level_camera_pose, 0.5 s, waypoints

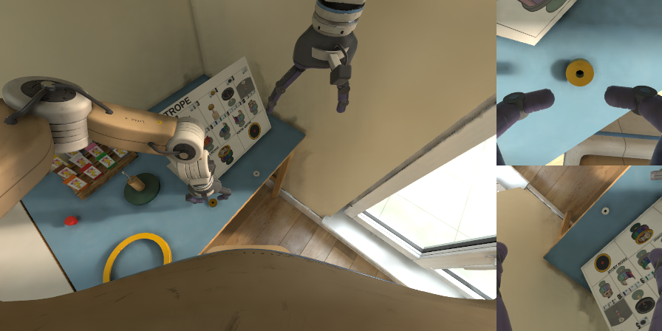R 118 285 305, 0 100 0, -100 0 0, 126, tips 0 -74 146, 0 74 147. L -123 619 225, 0 100 0, 99 0 16, 41, tips 0 29 130, 0 -28 130. Base. Camera 1389, 0 86 50, 100 0 0
R530571326500600500400500500126t500500500i500500500 L469655306500600500599500516041t500500500i500500500 B500500500

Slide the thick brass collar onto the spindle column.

L469663307500600501599500517041t500501501
